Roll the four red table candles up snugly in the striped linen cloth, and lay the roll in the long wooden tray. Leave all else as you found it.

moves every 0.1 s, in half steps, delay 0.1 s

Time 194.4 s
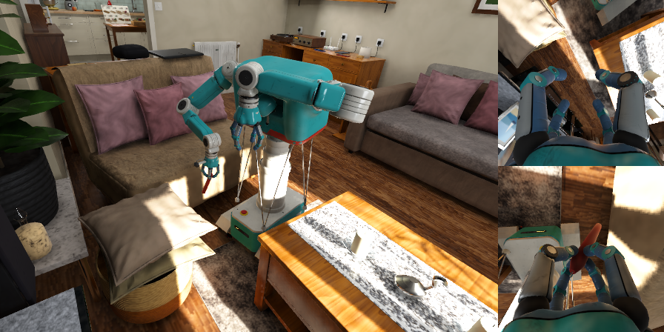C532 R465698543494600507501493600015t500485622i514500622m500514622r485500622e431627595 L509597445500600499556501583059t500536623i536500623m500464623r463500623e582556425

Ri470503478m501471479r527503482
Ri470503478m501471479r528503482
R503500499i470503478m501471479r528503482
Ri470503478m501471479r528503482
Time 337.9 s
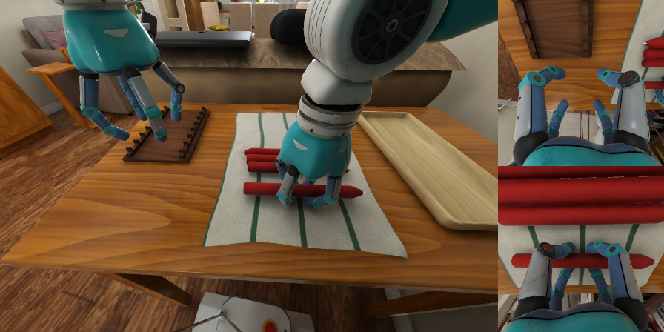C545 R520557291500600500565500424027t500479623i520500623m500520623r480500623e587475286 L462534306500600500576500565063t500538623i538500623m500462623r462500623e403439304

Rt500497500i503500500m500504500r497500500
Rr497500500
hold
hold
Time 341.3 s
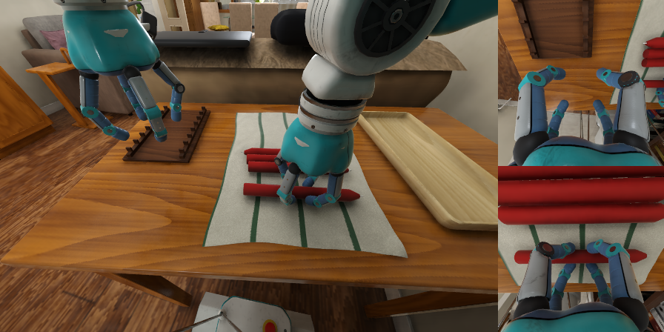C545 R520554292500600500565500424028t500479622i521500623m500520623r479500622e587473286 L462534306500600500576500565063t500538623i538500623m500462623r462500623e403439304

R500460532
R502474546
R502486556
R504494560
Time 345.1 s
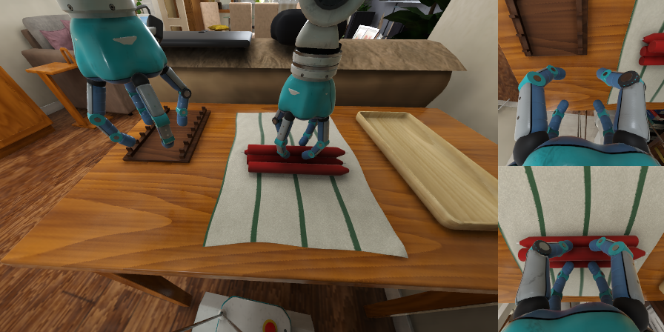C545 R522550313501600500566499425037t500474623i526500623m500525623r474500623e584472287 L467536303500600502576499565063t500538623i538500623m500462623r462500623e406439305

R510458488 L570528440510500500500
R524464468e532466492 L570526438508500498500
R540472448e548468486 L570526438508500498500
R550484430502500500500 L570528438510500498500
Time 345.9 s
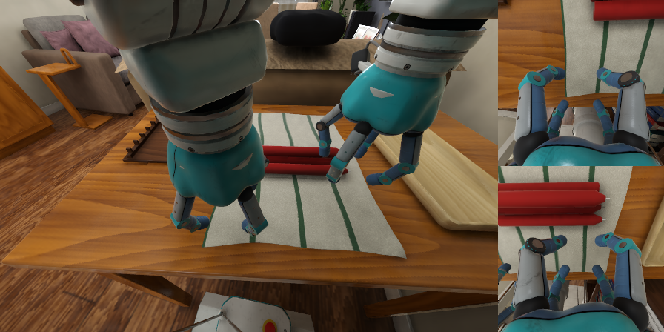C545 R537543292501600505566504425058t500464624i536500623m500536623r464500623e602463281 L493548281500599514576491565063t500538623i538500623m500461623r462500623e446454311

R538518416514502500500
R524510448510502500500
R506500480504500500500
hold
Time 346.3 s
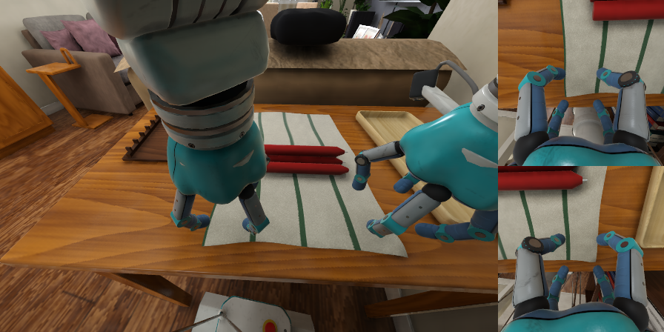C545 R544546278501599514565510425063t500461623i538500623m500538623r462500623e610465276 L493547281500599514576491564063t500538623i538500623m500461623r462500623e447453311

hold
R500528500 L498524502500498498500
R498558498 L498550506
R498554498 L498548506e506536502
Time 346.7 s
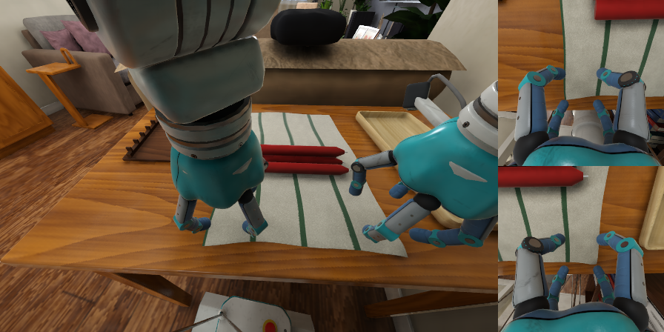C545 R544551278501599514566510425063t500461623i538500623m500538623r462500623e610468276 L493552281501599514575490565063t500538623i538500623m500461623r462500623e446455312

R500532498 L500530500
R496514492500500500500 L506514492502500500500
R492508490t500504500i496500500m500495500r504500500 L508508488t500496500i496500500m500503501r503500501
R490508490t500505500i495500500r504500501 L508506488t500495500i495500500m500503501r503500501
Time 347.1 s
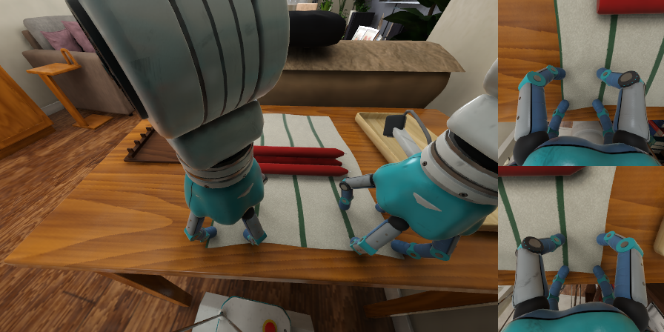C545 R544558278501599514566510425062t500461623i538500623m500537623r463500623e609475276 L493558282501599514575490565062t500538623i538500623m500463622r464500622e448462312

R490506490t500508500i491500500m500492501r507500501 L510506488t500491500i492500500m500507501r506500501
R490506490t500512500i488500500m500490501r510500501 L510506486t500488500i488500500m500510501r508500501
R490506490t500512500i488500500m500491501r510500501 L510506486t500488500i488500500m500509502r509500502
R490506490t500512500i487500500m500491501r509500501 L510506488t500488500i488500500m500508502r508500502
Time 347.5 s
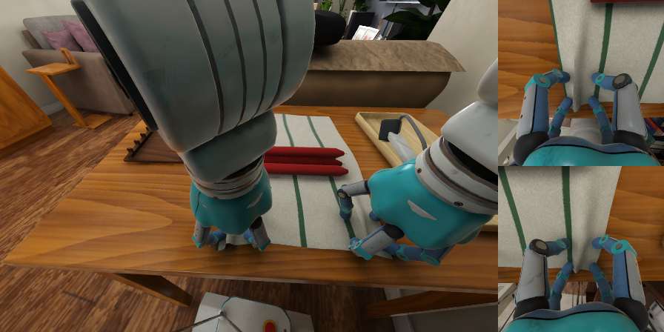C545 R541558275501599513566509425039t500473623i528500623m500526622r476500622e607477277 L496558279501599514575490565040t500527623i528500623m500474621r477500621e451463311

R490506490t500505500i494500499m500498501r502500501 L510506490t500495500i495500500m500501502r502500502
R490506490t500505500i494500500m500499502r502500502 L510504492t500495500i495500500m500501502r502500502
R490506492t500505500i494500500m500499502r501500502 L510504492t500495500i495500500m500501502r501500502
R494504494t500505500r500500502 L508504492t500495500i495500500r501500502
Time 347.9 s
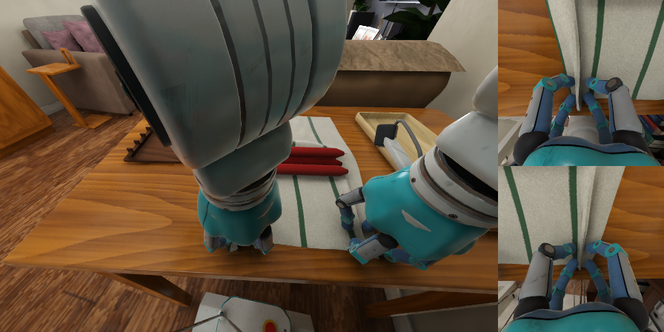C545 R539558274501599514566510425023t500481623i520500623m500517621r485500621e605478278 L497558277501599514575490565024t500519623i520500623m500482621r486500621e453464310

Rt500505500i494500500m500500503r500500503 Lt500494500i495500500m500500502r501500502
Rt500505500i494500500m500500502r501500502 Lt500494500i494500500m500500503r501500502
Rt500505500i494500500m500499502r501500502 Lt500494500i494500500m500500503r501500502
Rt500505500i494500500m500499502r502500502 Lt500494500i494500500m500501502r502500502
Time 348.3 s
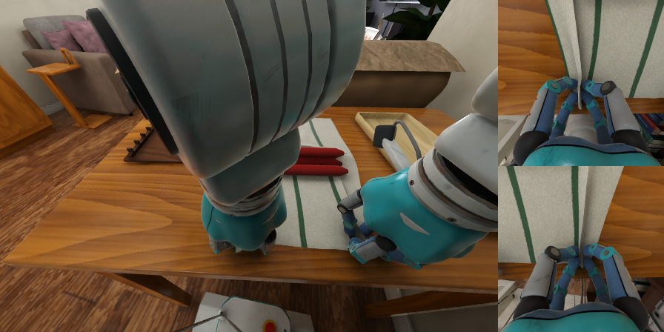C545 R538558273501599514566510425012t500487623i514500624m500513621r489500622e604479279 L499558276501599514575490565013t500512624i515500624m500486621r491500622e455465310

Rt500505500i494500500m500499502r502500502 Lt500493499i494500499m500502501r503500501
Rt500505500i493500499m500498501r503500501 Li493500499m500503501r504500501
Rt500506500i494500499m500497501 Lt500498499m500503501r505500502
Rt500508498i497500498m500496500r499500500 Li493500499m500500501r499500500
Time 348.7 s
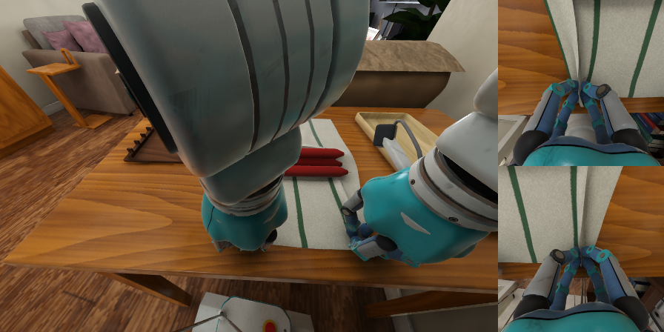C545 R538558273501599514566510425007t500491624i510500625m500512623r492500623e604479279 L499558276501599514575489565007t500508625i510500624m500488623r494500623e455465310

Rt500505497i494500497m500499499r502500499 Lt500490495i489500494m500508496r509500494
Rt500516490i477500486m500483490r518500489 Lt500479487i474500482m500523485r523500482
R500504502t500525483i466500475m500472480r530500478 L498502504t500473481i467500472m500530477r531500473
R500490506t500523484i467500476m500473481r528500479 L498488510t500476485i471500478m500526482r527500479
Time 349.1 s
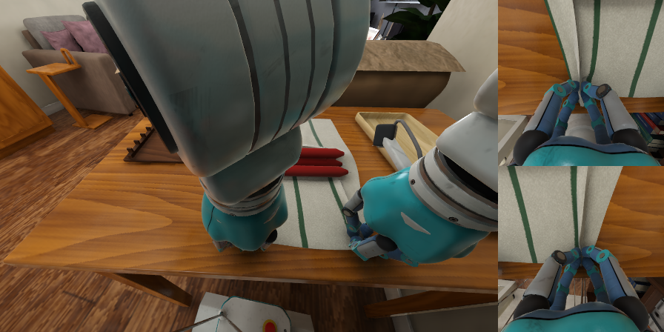C545 R538558273501599514566510425004t500493625i509500624m500510622r493500623e604479279 L499558276501599514575490565005t500508624i509500624m500490622r496500623e455465310

R502474510t500520487i472500481m500478486r523500484e500472504 L500474514t500480487i475500482m500522486r523500483
R500466512t500518489i475500484m500481488r521500487 L500464514t500482489i477500485m500519489r520500486
R500468508t500516490i477500485m500482489r519500488 L500468508t500483490i479500486m500517490r519500488
Rt500516491i478500487m500484491r518500489 L500482504t500484491i480500488m500516491r517500489
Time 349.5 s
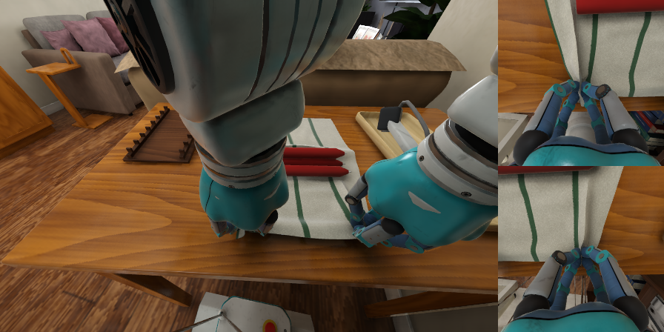C545 R538554275501599514566510425003t500493624i509500624m500510622r494500623e604474279 L499554278501599514575490565005t500508625i509500624m500490622r496500623e453461310

Rt500515491i479500487r517500489 Lt500485491i481500488m500515491
Ri479500488m500485491r516500490 Lt500485492i482500489m500515492r516500490
Rt500514492i480500489m500486492r516500491 Lt500486492m500514492r515500490
Rr515500491 Li483500490m500514493r515500491
Lm500513493
Rt500513492 Lr514500491
hold
Ri481500489m500487493
Li484500490
Rt500513493
hold
R500496500 L500496500
R502482518490500500500 L500480516490500500500e480480504
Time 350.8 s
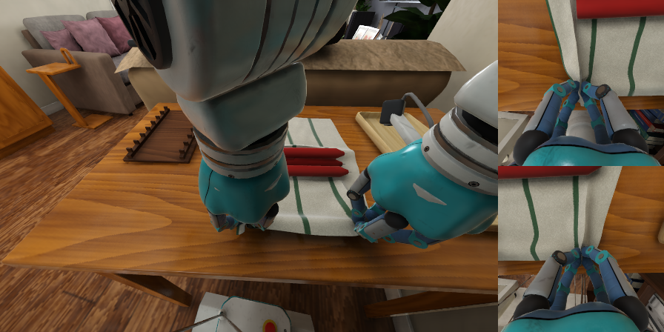C545 R538552276501599514566510425004t500493625i509500625m500510623r493500623e604473279 L499552279501599514575490565005t500508625i509500624m500489623r495500623e452459310

R504460546478500500500r514500492 L502460540478500502500
R502452562472500502500 L502450558472500502500
R504454564472500502500 L502452562472500500500
R506462564476500502500 L504462562476500500500
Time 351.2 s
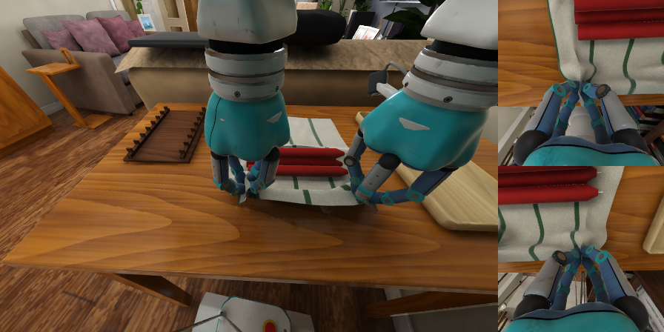C545 R539545285500600497566498425004t500493625i509500625m500510623r493500623e606466279 L499544288500600498575501566005t500508625i509500624m500489623r495500623e443454312

R504470564478500502500 L504470564478500502500
R504478560480500502500 L504478562480500502500
R504482558482500502500 L504484558482500502500
R502488554484500500500 L502490556484502502500
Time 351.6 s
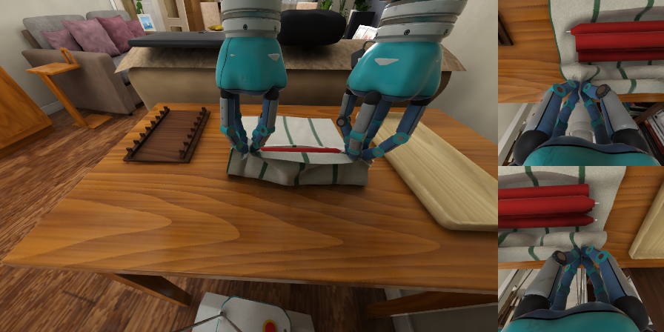C545 R540539299499598481566486426004t500493625i509500625m500510623r493500623e604464280 L500539302499598481575513565005t500508625i509500624m500489623r495500623e435455313

R504494550486500500500 L502498554486502500500
R502502548488500502500 L502506550488500500500
R502508546488500500500 L504508544488500502500
R504514540488500500500 L504514538488500502500
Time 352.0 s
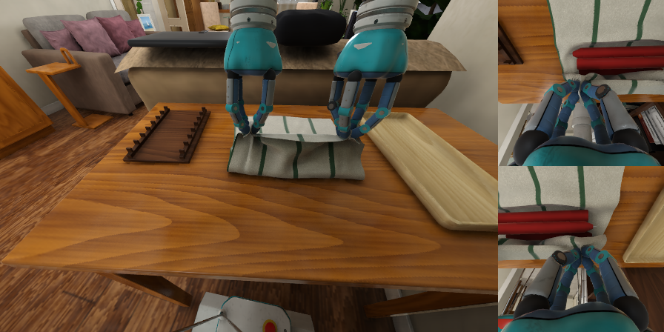C545 R541539309498596471566480427004t500493625i509500625m500510623r493500623e598467283 L501539312499596472575520563005t500508625i509500624m500489623r495500623e435461313

R502520534490498500500 L502522534490500500500
R502526526494498500500 L500528528494500500500
R502530520496500500500 L500532522496500500500
R502534516 L500534516
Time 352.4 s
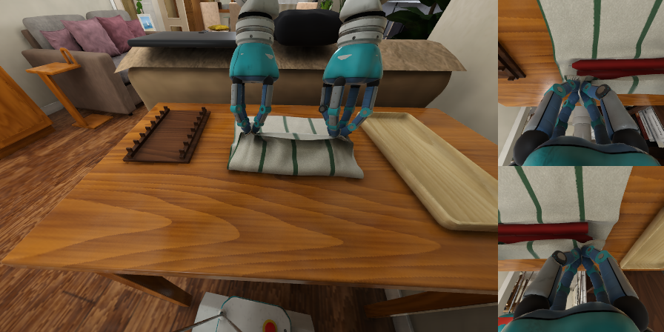C545 R541543317498593463566474430004t500493625i509500625m500510623r493500623e590472285 L501544320498593464575525561005t500508625i509500624m500489623r495500623e440468313

R502534514 L500534514
R500524508 L500524508
R500508502
hold
